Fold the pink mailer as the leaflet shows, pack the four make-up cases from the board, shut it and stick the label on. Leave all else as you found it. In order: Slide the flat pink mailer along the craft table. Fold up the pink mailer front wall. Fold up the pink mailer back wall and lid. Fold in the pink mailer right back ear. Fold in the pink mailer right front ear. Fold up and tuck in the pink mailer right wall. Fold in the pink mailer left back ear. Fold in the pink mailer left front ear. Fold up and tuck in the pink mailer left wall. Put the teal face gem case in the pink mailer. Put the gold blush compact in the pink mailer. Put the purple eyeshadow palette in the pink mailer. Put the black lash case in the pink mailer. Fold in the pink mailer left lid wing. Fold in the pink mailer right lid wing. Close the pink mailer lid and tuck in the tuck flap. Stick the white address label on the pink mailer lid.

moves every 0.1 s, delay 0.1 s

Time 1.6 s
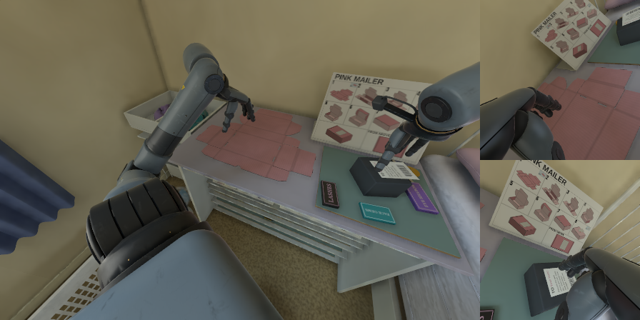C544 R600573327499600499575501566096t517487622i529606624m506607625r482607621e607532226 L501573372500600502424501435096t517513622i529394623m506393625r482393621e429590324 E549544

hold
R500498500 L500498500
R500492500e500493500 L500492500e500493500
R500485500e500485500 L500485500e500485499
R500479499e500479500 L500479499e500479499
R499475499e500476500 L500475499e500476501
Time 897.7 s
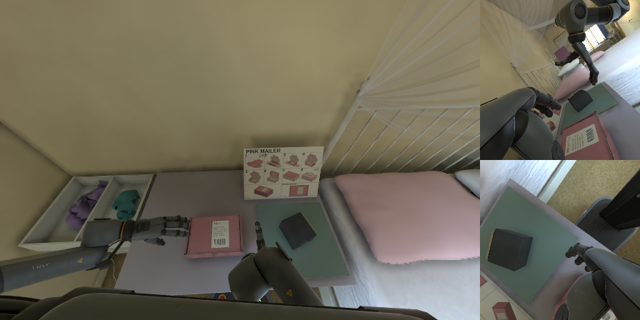C548 R519650292510543590519588456096t517463606i532629606m506631607r480630604e572618204 L441655296547588507415548479096t517513622i529394623m506393625r482393621e373558242 E503548

hold
hold
hold
hold
hold
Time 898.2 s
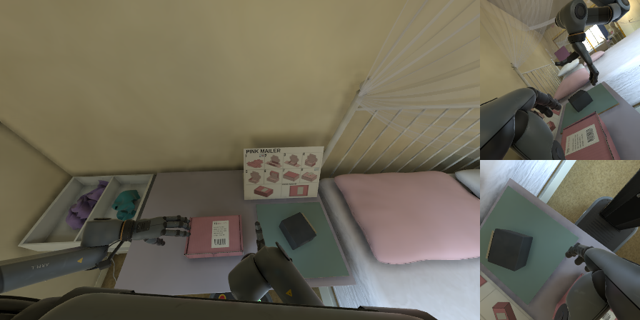C548 R519650292510543590519588456096t517463606i532629606m506631607r480630604e572618204 L441655296547588507415548479096t517513622i529394623m506393625r482393621e373558242 E503548

done
